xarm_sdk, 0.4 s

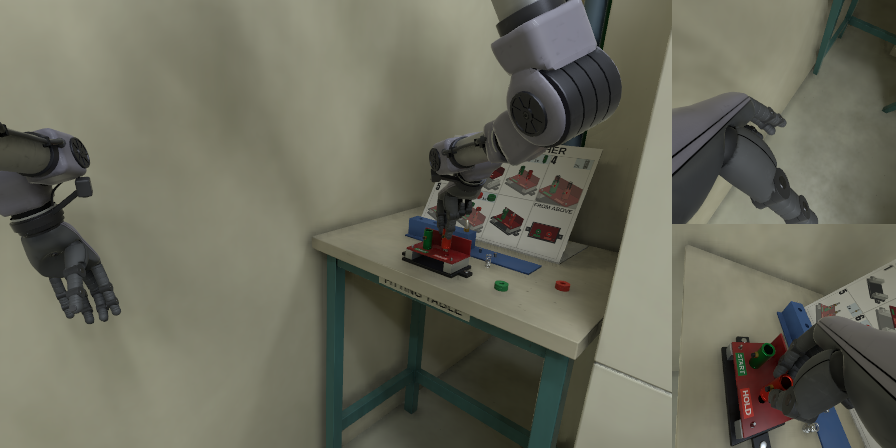R 366 -435 951, 0 0 -100, 99 -11 0, 13, tips 16 33 123, 22 60 124, 5 61 125, -12 43 56, -28 40 51. L 129 230 934, -52 -32 -79, -84 1 54, 96, tips 15 12 123, 26 -105 124, 5 -106 125, -16 -106 122, -40 -102 103. Base. Camera -488 -38 1253, 94 -15 -30, -16 -99 1
right.set_servo_cartesian([365.8, -434.7, 950.9, 179.9, -0.2, 83.4])
right.set_gripper_position(112)
right.move_thumb(15.6, 32.8, 123.5)
right.move_index(21.7, 60.3, 124.3)
right.move_middle(5.0, 60.7, 124.8)
right.move_ring(-11.8, 42.9, 55.8)
right.move_little(-27.7, 40.0, 50.7)
left.set_servo_cartesian([128.8, 230.5, 934.2, 145.6, -16.1, -80.2])
left.set_gripper_position(850)
left.move_thumb(15.0, 12.0, 123.1)
left.move_index(25.9, -105.4, 124.4)
left.move_middle(5.0, -106.2, 125.3)
left.move_ring(-16.1, -106.3, 121.7)
left.move_little(-39.7, -102.0, 103.2)
base.move(0.0, 0.0, 0.0)

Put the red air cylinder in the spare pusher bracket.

right.set_servo_cartesian([365.3, -435.9, 948.5, 180.0, -0.1, 83.5])
right.set_gripper_position(0)
right.move_thumb(17.3, 51.6, 116.7)
right.move_index(20.7, 51.9, 121.3)
right.move_middle(5.0, 50.2, 119.9)
right.move_ring(-11.6, 42.4, 56.1)
right.move_little(-27.5, 39.9, 50.9)
left.set_servo_cartesian([128.8, 230.0, 934.0, 145.6, -16.1, -80.2])
base.move(0.0, -0.1, 0.0)
